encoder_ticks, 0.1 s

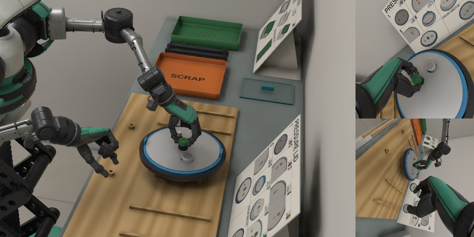R joints 100 98 -84 127 105 -46 -66, 460 -300 217, 63 -13 -76, 20 98 1, 24, tips 15 20 124, 15 74 126, 6 43 74, -10 40 66, -21 40 59. L joints 98 20 -94 84 56 -74 73, 605 6 114, 1 2 -100, -100 -6 -1, 22, tips 15 -29 124, 25 -67 125, 5 -65 124, -10 -40 60, -21 -40 54. Torso joints 255. Base. Camera 781 -1452 1149, -11 83 -55, 98 17 6
3189,3166,1094,3498,3239,1522,1302,24,15,20,124,15,74,126,6,43,74,-10,40,66,-21,40,59,3162,2273,975,3002,2681,1204,2883,22,15,-29,124,25,-67,125,5,-65,124,-10,-40,60,-21,-40,54,255,0,0,2048

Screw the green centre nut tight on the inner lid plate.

3189,3165,1094,3498,3238,1522,1304,24,15,19,124,15,74,126,7,44,74,-10,40,65,-21,39,59,3161,2274,977,3001,2683,1206,2883,7,16,-47,118,23,-55,122,6,-58,122,-10,-40,58,-21,-40,53,255,0,0,2048
